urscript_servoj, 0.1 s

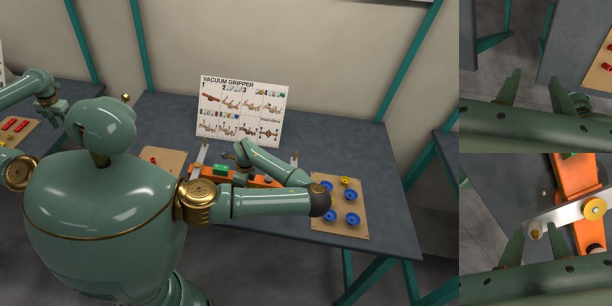R joints 91 82 -95 135 -129 100 124, 328 -334 112, 0 0 -100, 98 -20 0, 37. L joints 128 79 -109 115 142 -121 76, 390 402 242, 0 0 -100, -1 -100 0, 45. Torso joints 339. Base. Camera -360 -377 1019, 69 10 -72, 17 -99 3
servoj([1.5858, 1.4291, -1.6526, 2.3551, -2.2494, 1.7456, 2.1645]) # right
rq_move(169) # right
servoj([2.2356, 1.3829, -1.9056, 2.0014, 2.4711, -2.1149, 1.3277]) # left
rq_move(151) # left
set_torso([0.339])
set_base([0.000, 0.000, 0.0000])

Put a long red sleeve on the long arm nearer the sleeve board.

servoj([1.6076, 1.4031, -1.6327, 2.3612, -2.2378, 1.7864, 2.1658]) # right
servoj([2.2344, 1.3833, -1.9057, 1.9997, 2.4700, -2.1140, 1.3249]) # left
set_base([0.000, 0.000, 0.0004])
